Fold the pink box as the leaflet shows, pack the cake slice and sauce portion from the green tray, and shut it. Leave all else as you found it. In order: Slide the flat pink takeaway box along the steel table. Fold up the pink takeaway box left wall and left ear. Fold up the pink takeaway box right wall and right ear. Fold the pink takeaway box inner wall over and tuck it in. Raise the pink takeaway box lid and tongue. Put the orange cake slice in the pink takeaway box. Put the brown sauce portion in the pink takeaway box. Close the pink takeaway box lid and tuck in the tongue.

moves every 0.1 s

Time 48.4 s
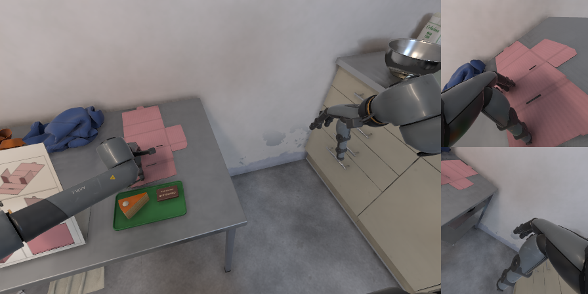C547 R571604349499600499479501598096t517487622i529606623m506607625r482607621e594499260 L425656371503600506540504408096t517513622i529394623m506393624r482393621e392589265

L503508500
L509507502
L517507504498501499500m500500501
L525507506498502499500
L530507507498503499500
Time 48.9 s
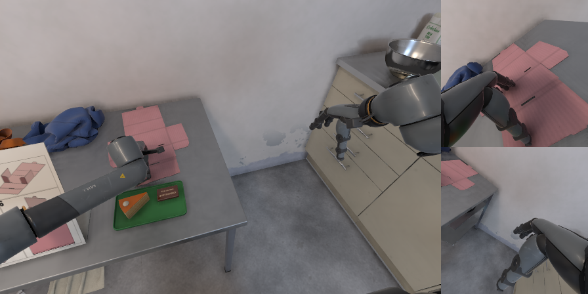C547 R571604349499600499479501598096t517487622i529606623m506607625r482607621e595499259 L432656373502600505539504408096t516514622i529394623m506389624r482393621e396591267

L533507507t502499501m500504502
L534507508498502498500m500505502e518503514
L534507508498502498500t503499501m500506502e519502515
L533508508498503499500m500507502e521503514
L534508508e522504514
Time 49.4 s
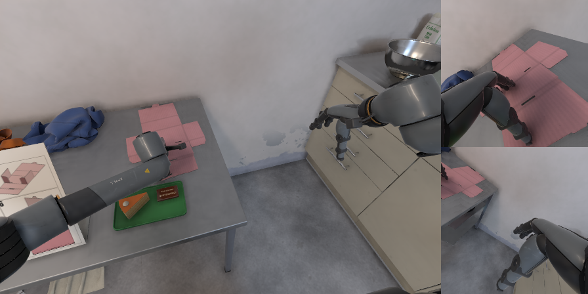C547 R571604349499600499479501598096t517487622i529606623m506607625r482607621e595499260 L448656377502600505536504407096t517513622i529394623m506390624r482393621e406592275

L535508508498502498500m500508502e523503514
L535507509498503498500m500508502
L527507507m500509502
L515507503m500509502
Re504501498 Lm500509502
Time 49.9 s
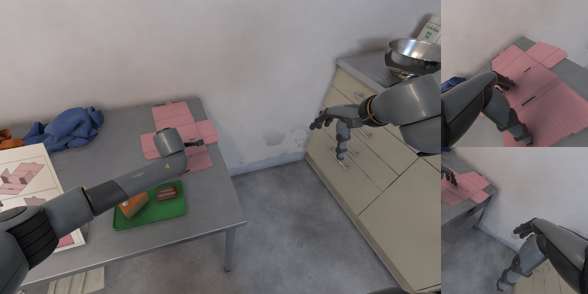C547 R571604350499600499479501598096t517487622i529606623m506607625r482607621e594499259 L460656381502600505534504406096t518514621i529394623m506391624r482393621e415593280

Lt501497501m500509502
Re507504497 Lt500497501m500510502
Re510507496
Re512509495 Lt500496501
Re515512494 Lm500511502
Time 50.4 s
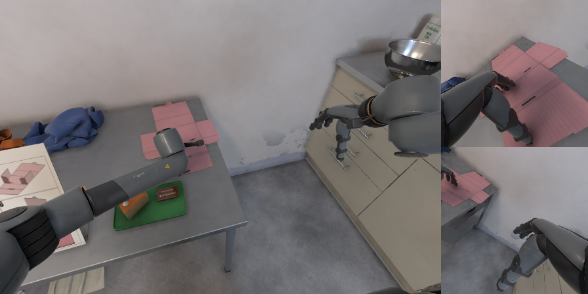C547 R571604349499600499479501598096t517487622i529606623m506607625r482607621e599502258 L460656381503600506534504406096t518514621i529394623m506391624r482393621e415593280

Re518515493
R498501503e520519495 L503507499
R488507512499496500500e523528509 L514507501498501499500t500496501m500512502
R476514523499491500500e529545525 L526507504498502499500
R472516529499490500500 L532507505m500510502
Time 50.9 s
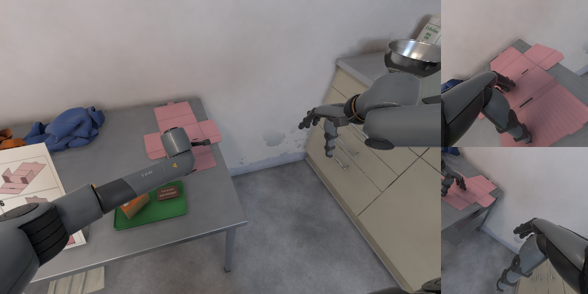C547 R565608355499600498471502596096t517487622i529606623m506607625r482607621e611516261 L467656383503600506533505406096t517512622i529394623m506396625r482393621e419593282

R476514529499491500500 L530508503497502499500t500497501m500507502
R476513527499491501500e520588526 L530508497m500506502
R471514528499490501500e504583532 L531508490m500505502e512502502
R466516530499488500500 L533508486498501498500e512505500
R465518530499488500500 L532508483t502498500m500506502
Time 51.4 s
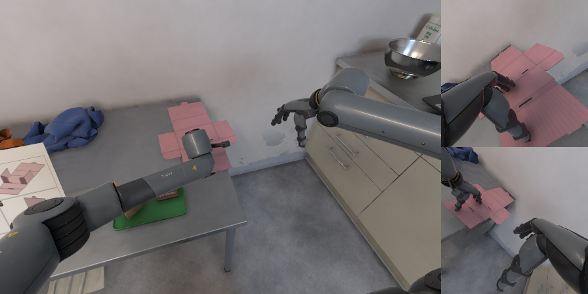C547 R550615370499600495453504588096t517487622i529606623m506607625r482607621e618558277 L482656379503600506532505405096t516510623i529394623m506394625r482393621e427593285

R466517529499489500500 L532508480t502499500
R466518526499489501500 L531509478t503499500m500506501
R466519524500489501500 L531509476
R465520522500489501500 L528509474t503499500
R464521520499489500500 L524509471
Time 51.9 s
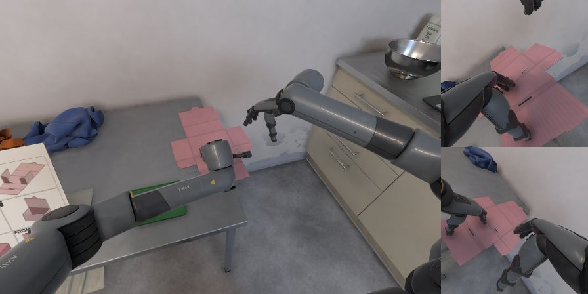C547 R531625382500600492436506576096t517487622i529606623m506607625r482607621e603575295 L497656368503600505531504405096t517508622i529394623m506393625r482393621e432597283

R463522518499489500500 L517509468e497509492
R462522517500489501500 L513509465t503500500e493509491
R462522516500489501500 L511509463e493510490
R463522516499489501500 L510510463m500507501
R463521517499489501500 L510510465
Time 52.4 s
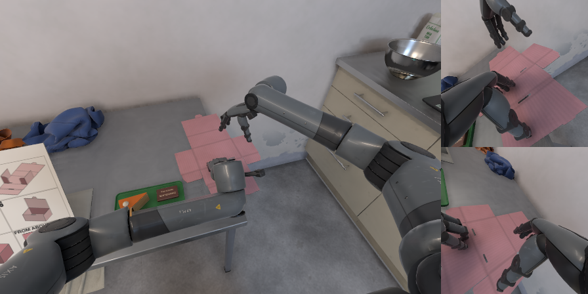C547 R511637390501599490421507560096t517487622i529606623m506607625r482607621e583582308 L504656351504600505531504405095t519505623i529394623m506394625r482393621e430601279

R463521517500489501500 L508510469t500502500
R462521517500489501500 L506509475m500506501
R470517514499492500500 L503509483
R485509507500496500500 L501509490t499502500
R497502502
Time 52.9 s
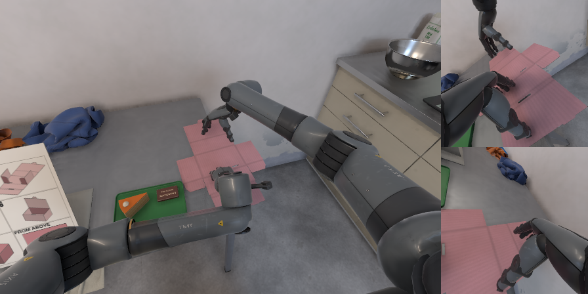C547 R497645396502599488413508548096t517487622i529606623m506607625r482607621e560582315 L507656343504600505531503405095t519505623i529394623m506394625r482393621e430604276

Lm500505501
hold
hold
hold
R500501502 Lt499502499
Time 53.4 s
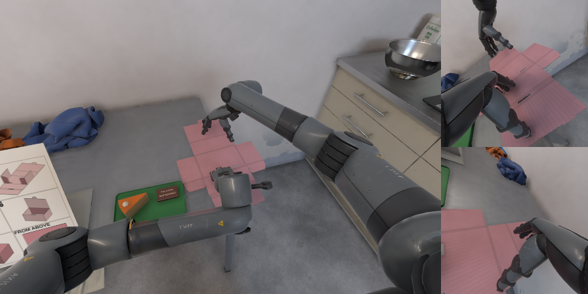C547 R497644396502599489413507548096t517487622i529606623m506607625r482607621e560582315 L506656343504600505531503405095t518505623i529394623m506393624r482393621e429604276

hold
R500501501
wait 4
Lt499502500
Lm500505501
hold
hold
hold
Lm500504502
hold
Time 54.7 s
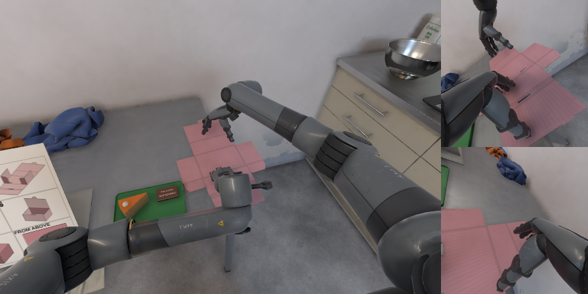C547 R496644396502599489413507548096t517487622i529606623m506607625r482607621e560582315 L506656343504600505531503405095t518505623i529394623m506393624r482393621e429604276

hold
Lt498502499
Lm500504501
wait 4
Lm500504500
hold
hold
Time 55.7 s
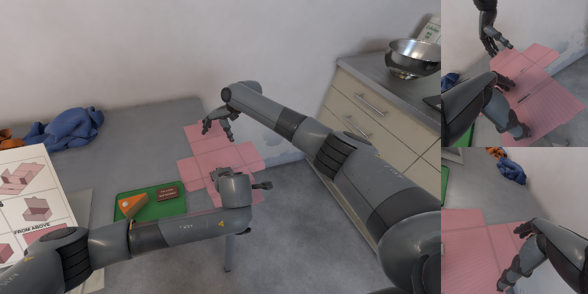C547 R496644396502599489413507548096t517487622i529606623m506607625r482607621e560582315 L506656343504600505532503405095t518505622i529394623m506393624r482393621e429604276

L498509498
hold
hold
hold
Lm500504502
hold
hold
Lt499502500
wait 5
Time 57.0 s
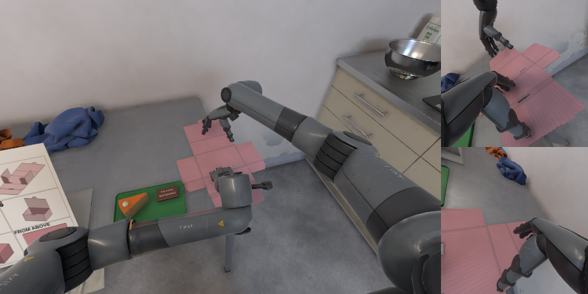C547 R496644397502599489413507548096t517487622i529606623m506607625r482607621e560582315 L506656343504600505532503405095t518505623i529394623m506393625r482393621e429604276

Lm500504501
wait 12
Lm500503500
hold
hold
hold
Lm500503501
hold
hold
hold
Lm500503502
hold
hold
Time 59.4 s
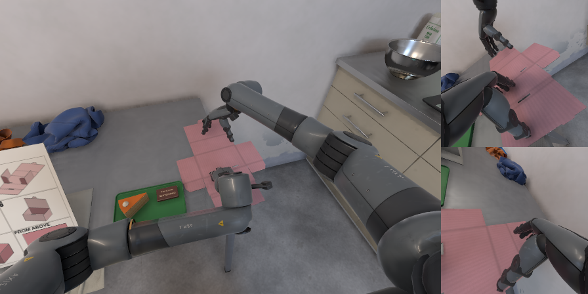C547 R496644397502599489413507548096t517487622i529606623m506607625r482607621e560582315 L506656343504600505532503405095t518505623i529394623m506393625r482393621e429604276

hold
hold
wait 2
Re501495502
Re503489504
R500500501e504486505
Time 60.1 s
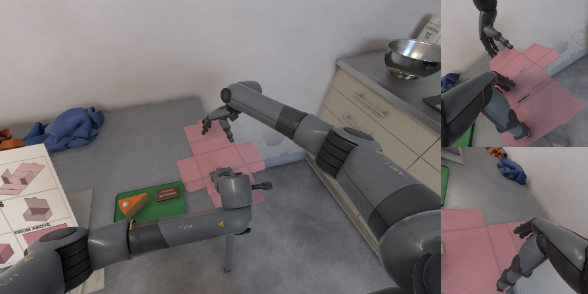C547 R496645397502599489413507548096t517487622i529606623m506607625r482607621e560580316 L506656343504600505531503405095t518505623i529394623m506393625r482393621e429605276

Re504486505
R498502502e499488505
R492510504500498500500e483498503
R484518505500495500500e465505501
R480522505500494500500 Lm500503500
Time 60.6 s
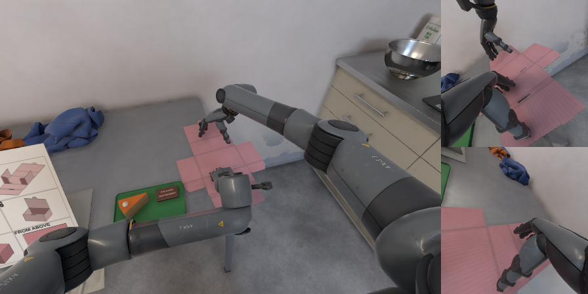C547 R492649398502599489411507544096t517487622i529606623m506607625r482607621e554577318 L506656343504600505532503405095t518505623i529394623m506393625r482393621e429604276

R484521506500495500500
R492520501e446498493
R500517498500501499500e481505495 L499509498499502500500
R510510502500504499500e508508499 L500509498499503500500
R516508504499505499500e519509500 L502509498499504500500m500503501
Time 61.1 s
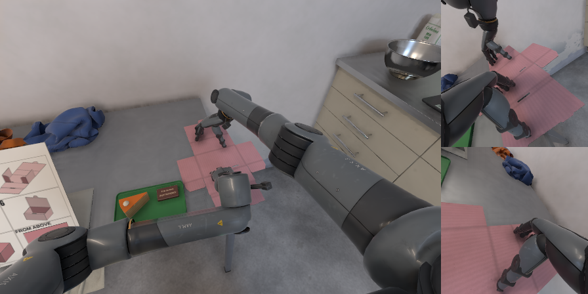C547 R490655399501600490410505544096t517487622i529606623m506611623r482607621e536578317 L507656343505600504529503404095t518505623i529394623m506392624r482393621e429605277

R519508505499505498500e526509501 L503509500499505501500
R519507504498506498500m500495502e526509500 L503509500499506501500
R520507503498506498500m500493502e521507500 L503509499499506500500
R517507503498505498500m500491503 L503509499
R511507501m500489503 L503509499499503500500m500503502
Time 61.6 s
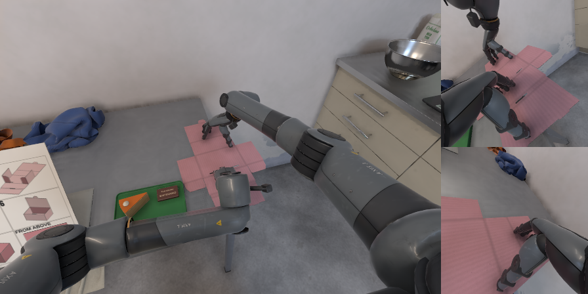C547 R496655401499600490413504550096t517487622i529606623m506613623r482607621e548581317 L508656343504600504522503403096t517506623i529394623m506393624r482393621e428604277

Rm500488503
Rm500487503 L500509499
R505507500m500486503
Rm500485503 Lt501502500
Rm500484503
R505508500
Rm500485503
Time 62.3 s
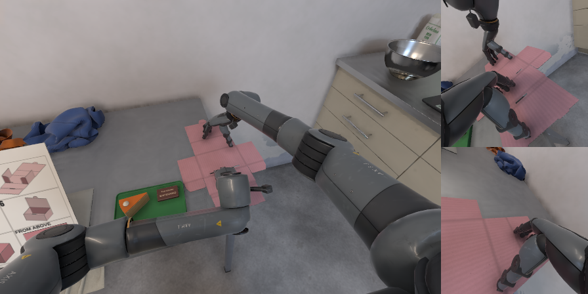C547 R496655401499600491414504550096t517487622i529606623m506609624r482607621e549581316 L508656343504600505521504402095t517506623i529394623m506394625r482393621e428603277

Rm500485503
Lm500502500
hold
Rm500486502
Rm500486502
Lt501502499m500501501
Rm500486502
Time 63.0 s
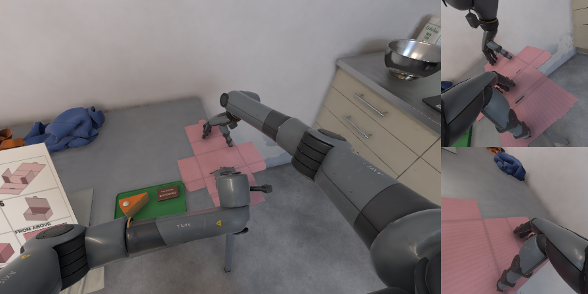C547 R496655401499600491414504550096t517487622i529606623m506607624r482607621e549581316 L508656343504600504521503402095t517506623i529394623m506393624r482393621e428603277

Lt501503499
hold
hold
hold
hold
Lt502502500
hold
Rm500487502
hold
hold
hold
Rm500488502
hold
Lm500501501
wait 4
Rm500488503
hold
hold
Rm500489502
hold
hold
hold
Rm500489501
hold
hold
Rm500490502 Lm500501500
Lm500501500
Lm500501500
Lm500500501
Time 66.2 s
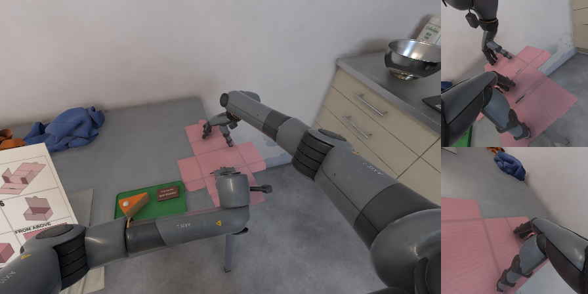C547 R496655401499600491414504550096t517487622i529606623m506607625r482607621e549581317 L508656343504600504521503402096t518506623i529394623m506393624r482393621e428603277

Lm500500501
hold
hold
hold
hold
hold
hold
hold
Rm500490501
hold
hold
Rm500490502
hold
hold
hold
hold
hold
Rm500490503
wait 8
Lt501502499
Rm500490501
hold
Lt501502500m500501500
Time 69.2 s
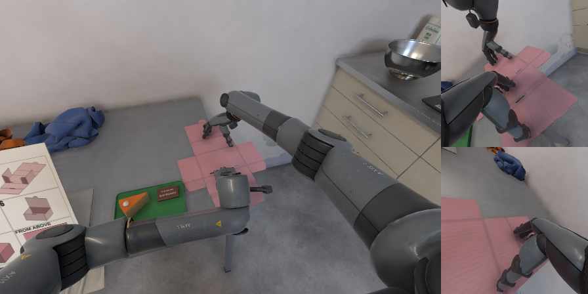C547 R496655401499600491414504550096t517487622i529606623m506607624r482607621e549581317 L508656343504600504521504402096t518506622i529394623m506393625r482393621e428603277

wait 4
Lm500501501
hold
Rm500491502
hold
hold
Lm500501501
hold
Rm500490503
hold
Lm500501501
hold
Rm500491502
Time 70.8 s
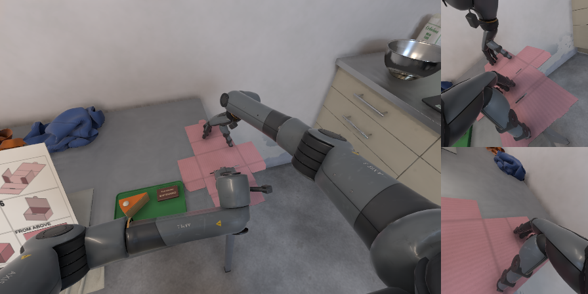C547 R496655401499600491414504550096t517487622i529606623m506607625r482607621e549581317 L508656343504600504521503402096t518506622i529394623m506393625r482393621e428603277

R506509499498501497500 L499502498499503499500
R505510499498501496500 L498487495501510498500e481493500
R505511499498501496500m500491501 L494474491503516498500t499503500e469488499
L486473484503518498500t499505500e460487493
R507511496 L479481478503517498500t498504500m500499499e456489485
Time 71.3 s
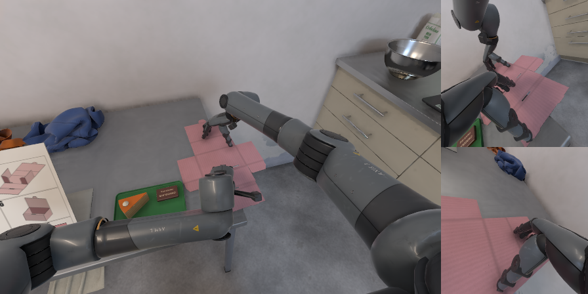C547 R496655401500600492413504550096t517487622i529606623m506606624r482607621e550582316 L505646336508599507498507400096t518512622i529394623m506394625r482393621e416600276

R510510491 L476487474503517498500e454488479
R514510483 L476489471503518498500e454485475
R517510474 L476489469503518498500e455482473
R518510467 L476489469503517498500e458479470
R517510463 L475490469503517498500e460475468
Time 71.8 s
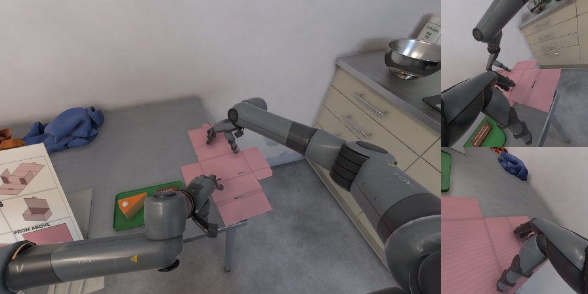C547 R501655391500600493414504551096t517487622i529606623m506608624r482607621e568586312 L492640320515598511467515407096t517513622i529394623m506393624r482393621e392591262

R515509462m500490503 L474489470504518498500
R514509461 L474489470503518498500
R513509461 L474490471503517499500
R513509461e528497485 L474494471503517499500
R513509461 L474500472503518498500
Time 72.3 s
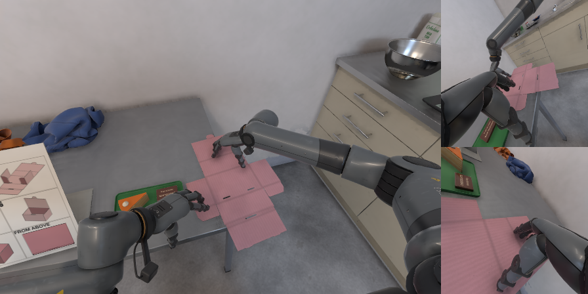C547 R507655372500600493414504551096t517487622i529606623m506607625r482607621e588586303 L479634303521597512439523424096t517512622i529394623m506393624r482393621e375573242

R513510461 L473508473503518498500
R512510461496500497500 L471514474503517498500
R512510460496501497500m500491501 L471517475503517498500
R512510459496503497500 L471519476503518498500
R512510459496503497500 L471520477503518498500
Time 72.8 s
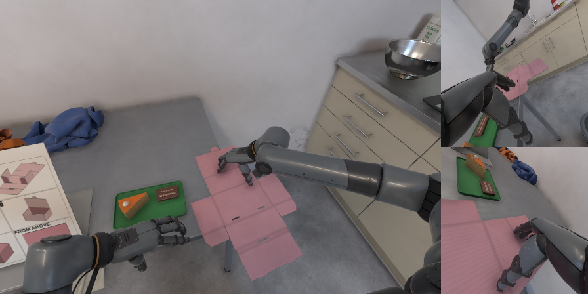C547 R512655354500600494416503554096t517487622i529606623m506606625r482607621e601585292 L464641288528595511419530450096t517512622i529394623m506393624r482393621e371557226

R511509460496503497500 L471520477503517498500
R509509459495503498500 L471520476503517498500
R501509462495503498500m500492502 L472520477503518499500
R487509469496503497500 L475522479503518499500
R475510475497503498500m500493502 L480527485502514499500
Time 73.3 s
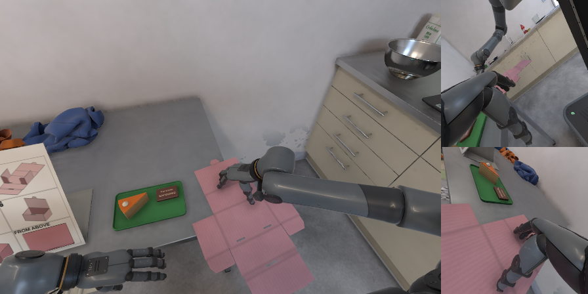C547 R510655338499600494419503559096t517487622i529606623m506602625r482607621e607586283 L450651276534594508409535479096t517512622i529394623m506393624r482393621e370552225

R470511480498502499500 L487533493
R472511483499501500500m500499501 L494536498499502500500
R478512486500500500500m500503501 L499537501
R486511490499500500500m500506501 L501531503
R494510493m500508501 L501516502
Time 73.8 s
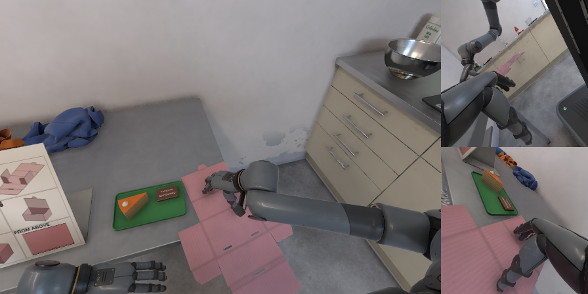C547 R499656333496600500421497561096t517487622i529606623m506599625r482607621e601597281 L449668275535593506408536483096t517512622i529394623m506393624r482393621e371564230

Rm500508501
R499510496496499499500m500510500
Rm500510500
Rm500511499
Rm500511499
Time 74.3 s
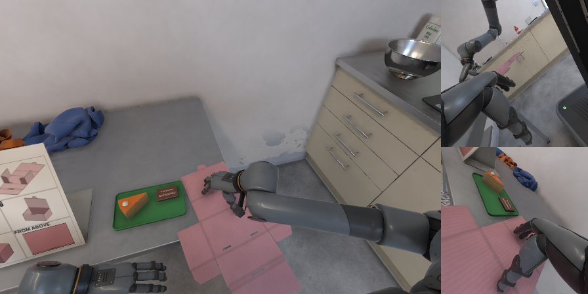C547 R498656333495600499421497561096t516487622i529606623m506605625r482607621e601597281 L449669275535593506408536483096t517512622i529394623m506393624r482393621e371564230

R500509497 L499501502
Rm500507499 L499501503
L499501502
Rt502501500m500502500
hold
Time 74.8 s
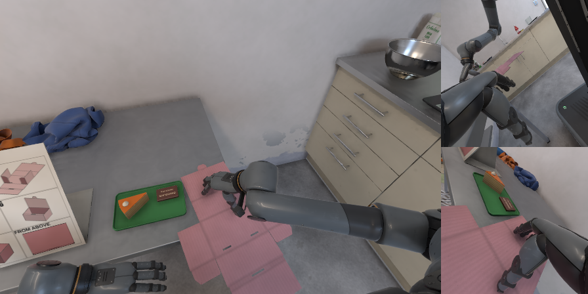C547 R498656333496600498420498560096t516486621i529606623m506612624r482607621e601597281 L449669275535593506408536483096t517512622i529394623m506393624r482393621e371565230

Rm500499501
Rt503502501m500498501
Rm500497501
hold
Rm500496501
Rt503503501m500495502
hold
Rt503504501m500494502
Rm500493502
Rt502504501m500492502
Rt501505502
Rm500491502
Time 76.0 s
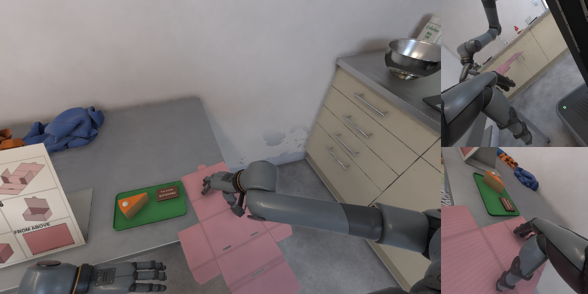C547 R498656333496600498420498560096t518487622i529606623m506611624r482607621e601597281 L449669275535593506408536483096t517512622i529394623m506393624r482393621e371565230

Rt501506502m500490502
Rm500490502
Rt501507501m500489502
Rt500507501
Rm500488502
R502508497m500488502
Rt500503500m500488502
Rt500501500m500488502
Rm500488502
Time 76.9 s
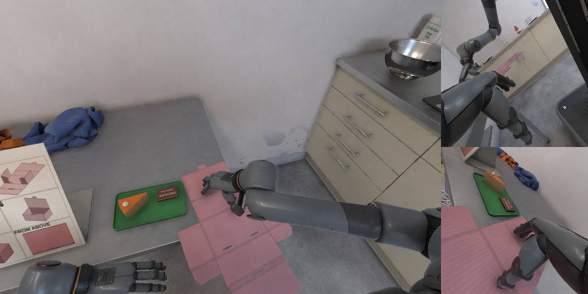C547 R498656333496600498420498560096t518489622i529606623m506608624r482607621e601597282 L449669275535593506408536483096t517512622i529394623m506393624r482393621e371564230

Rt499503500m500488502
Rt499504501
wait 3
Rm500489503
hold
hold
Rm500489502
Rt499503500
hold
Rt499502500
